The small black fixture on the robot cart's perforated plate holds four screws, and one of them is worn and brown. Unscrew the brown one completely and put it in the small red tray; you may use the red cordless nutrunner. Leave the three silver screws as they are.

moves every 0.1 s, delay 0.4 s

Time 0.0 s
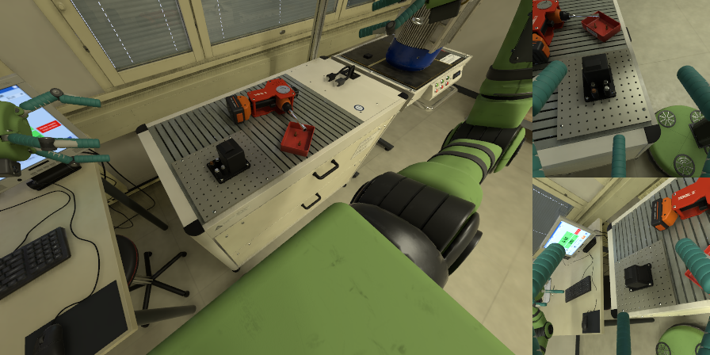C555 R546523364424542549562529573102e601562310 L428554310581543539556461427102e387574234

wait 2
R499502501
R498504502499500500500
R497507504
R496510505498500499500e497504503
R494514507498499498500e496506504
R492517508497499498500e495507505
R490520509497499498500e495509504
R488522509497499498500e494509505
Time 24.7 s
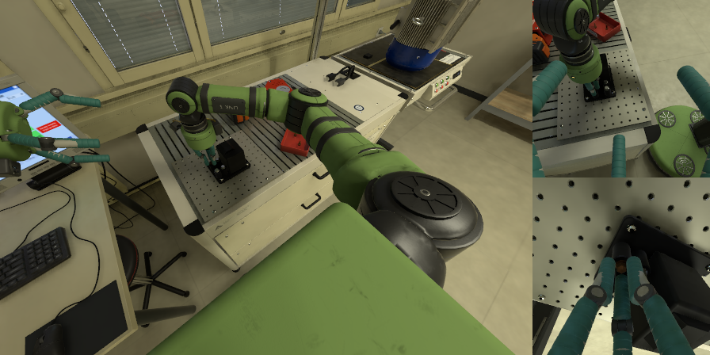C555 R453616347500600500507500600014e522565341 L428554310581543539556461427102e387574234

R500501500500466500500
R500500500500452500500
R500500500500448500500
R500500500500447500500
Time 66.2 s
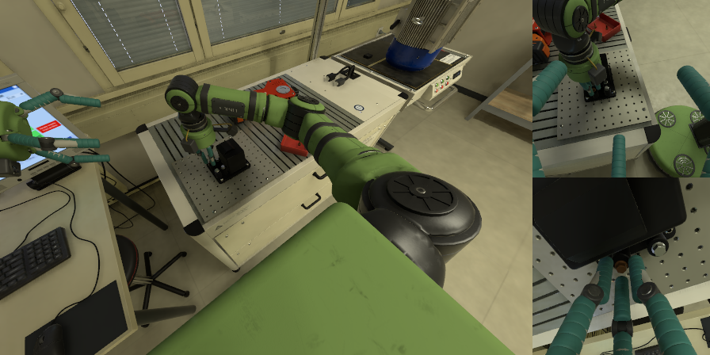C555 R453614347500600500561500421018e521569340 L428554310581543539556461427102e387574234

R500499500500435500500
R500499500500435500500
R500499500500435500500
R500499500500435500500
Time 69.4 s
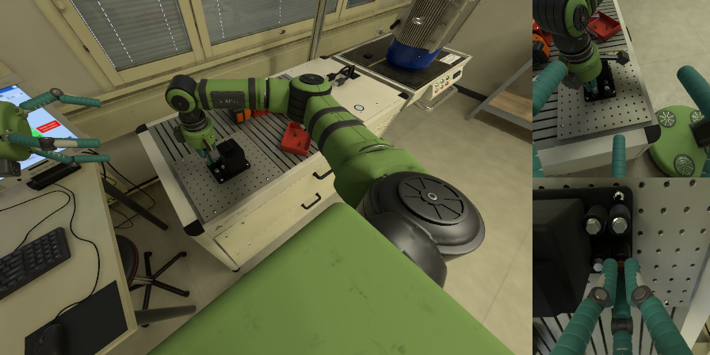C555 R453614347500600500459500409009e523558342 L428554310581543539556461427102e387574234

R500501500500565500500
R500501499500565500500
R500501499500565500500
R500501500500565500500
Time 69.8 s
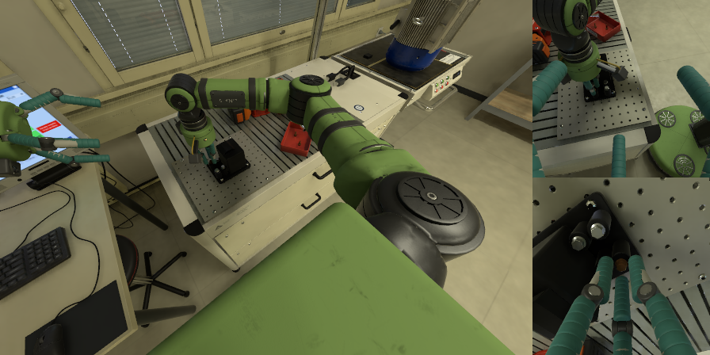C555 R453614347500600500409500458018e523559342 L428554310581543539556461427102e387574234

R500501500500565500500
R500500500500565500500
R500500500500565500500
R500500500500565500500
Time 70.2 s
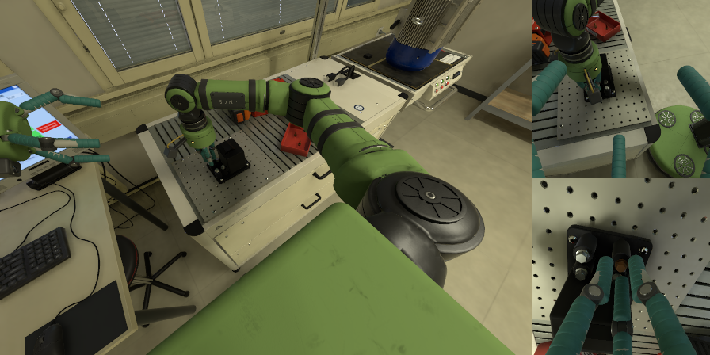C555 R453614347500600500407500536018e523561342 L428554310581543539556461427102e387574234

R500501500500565500500
R500501500500565500500
R500500500500565500500
R500500500500565500500
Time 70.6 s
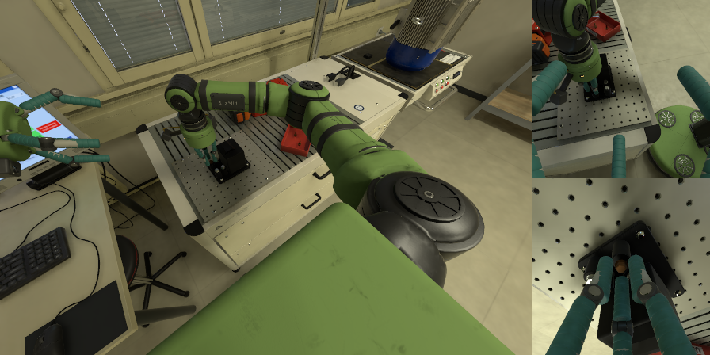C555 R453614347500600500462500592018e522562342 L428554310581543539556461427102e387574234

R500500499500565500500
R500500499500565500500
R500500500500565500500
R500500500500565500500
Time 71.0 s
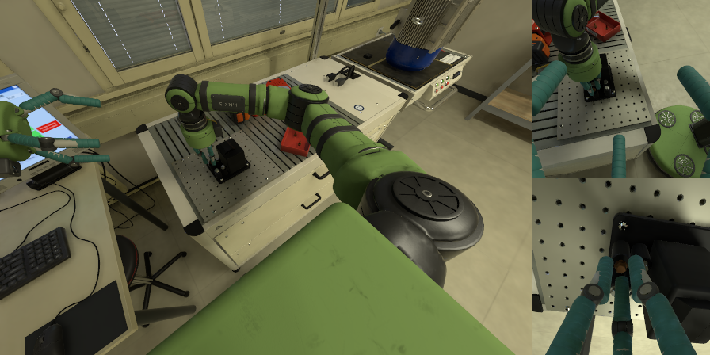C555 R453614347500600500540500592018e522564341 L428554310581543539556461427102e387574234

R500501500500565500500
R500501500500566500500
R500501500500566500500
R500501500500565500500
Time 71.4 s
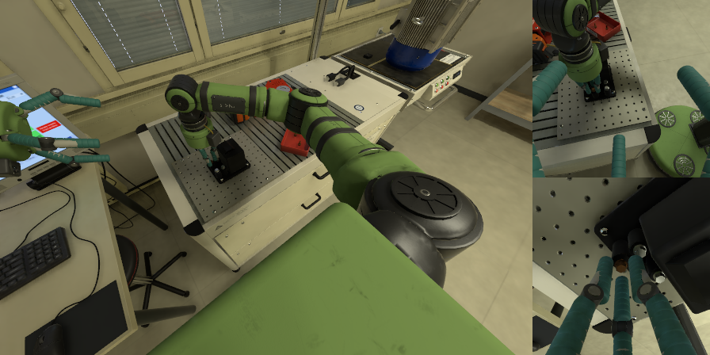C555 R453614347500600500594500535018e522566341 L428554310581543539556461427102e387574234

R500500500500561500500
R500500500500543500500
R500500500500518500482
R500500500500484500500
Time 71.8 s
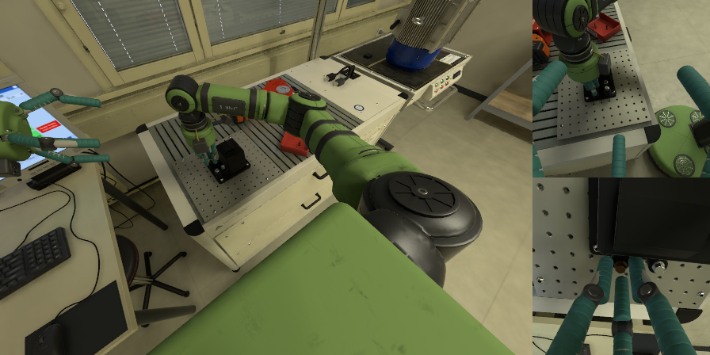C555 R453615347500600500590500456018e522568340 L428554310581543539556461427102e387574234

R500500500500457500500
R500500499500441500500
R500500499500436500500
R500499499500435499500
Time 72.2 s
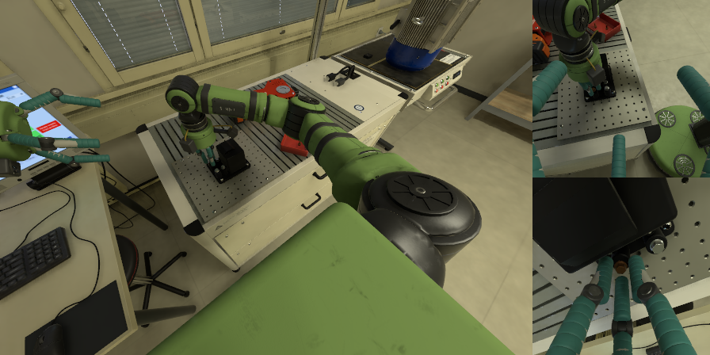C555 R453615347500600500562500421012e522569340 L428554310581543539556461427102e387574234

R500499499500435499500
R500499499500435500500
R500499499500435500500
R500499499500434500500
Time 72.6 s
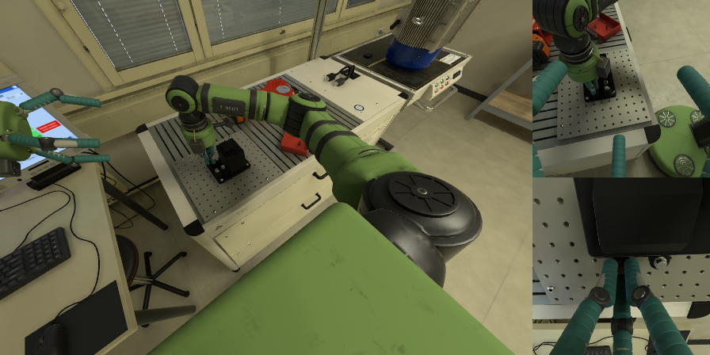C555 R453615347500600500598500479009e522567340 L428554310581543539556461427102e387574234

R500499499500434500500
R500498499500435500500
R500498499500435500500
R500498499500435500500
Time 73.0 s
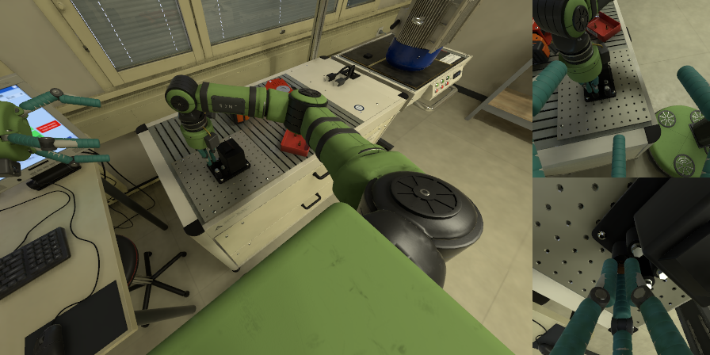C555 R453615347500600500583500556009e522564341 L428554310581543539556461427102e387574234

R500498499500435500500
R500498499500435500500
R500498499500435500500
R500498499500435500500
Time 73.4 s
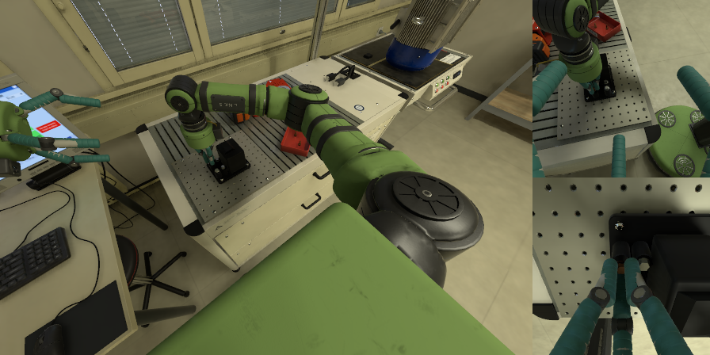C555 R453614347500600500517500599009e522563341 L428554310581543539556461427102e387574234

R500498500500435500500
R500498500499434500500
R500498499499434500500
R500498499500435500500
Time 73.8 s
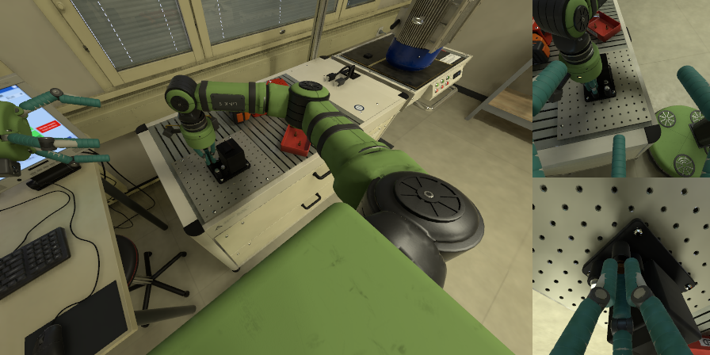C555 R453614347500600500441500581009e523561341 L428554310581543539556461427102e387574234

R500498499500435500500
R500497499500435500500
R500497499500435500500
R500497499500435500500
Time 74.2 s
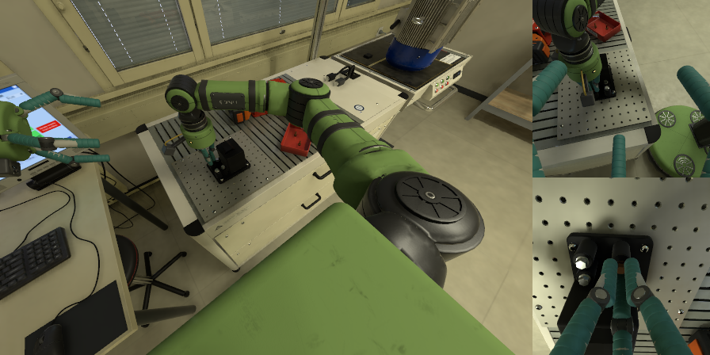C555 R453614347500600500401500513009e523560342 L428554310581543539556461427102e387574234

R500497499500438500500
R500497499500457500500
R500498499500478500500
hold
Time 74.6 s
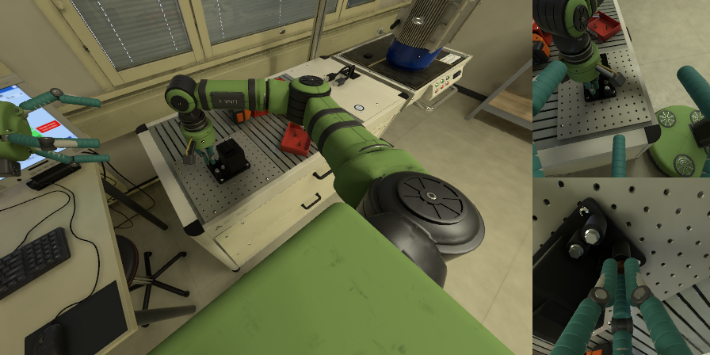C555 R453614347500600500422500437009e523559342 L428554310581543539556461427102e387574234

hold
hold
R500500499
hold
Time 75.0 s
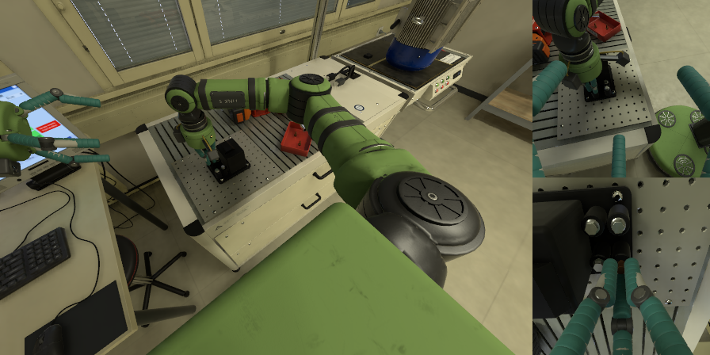C555 R453614346500600500460500408009e523558342 L428554310581543539556461427102e387574234

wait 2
R500499499500523500515
R500498500500545500509
R500498500500561500500
R500499501500564500500
R500500501500565500500
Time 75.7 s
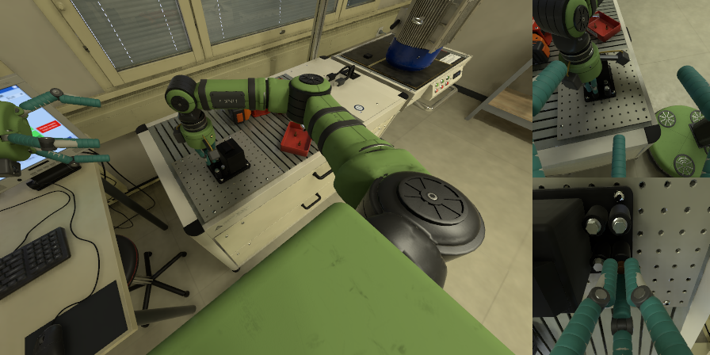C555 R453614347500600500454500411011e523558342 L428554310581543539556461427102e387574234

R500501500500565500500
R500501500500565500500
R500501499500565500500
R500500500500565500500
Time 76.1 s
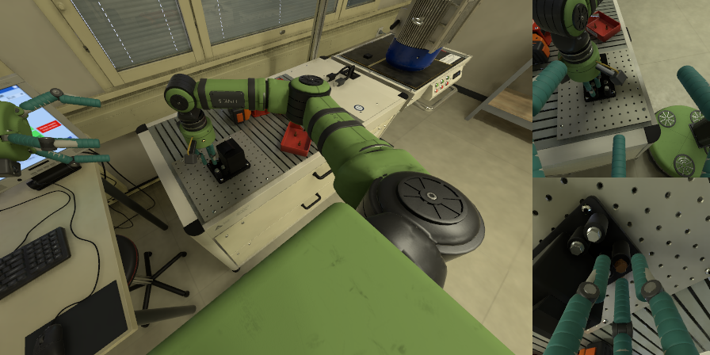C555 R453614347500600500405500468018e522559342 L428554310581543539556461427102e387574234

R500500500500565500500
R500500500500565500500
R500500500500565500500
R500500500500565500500
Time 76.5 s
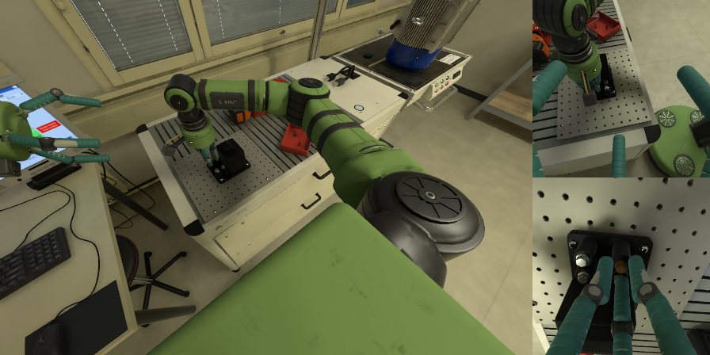C555 R453614347500600500411500546018e522560342 L428554310581543539556461427102e387574234

R500500500501565500500
R500501500501565500500
R500501500500565500500
R500501500500565500500
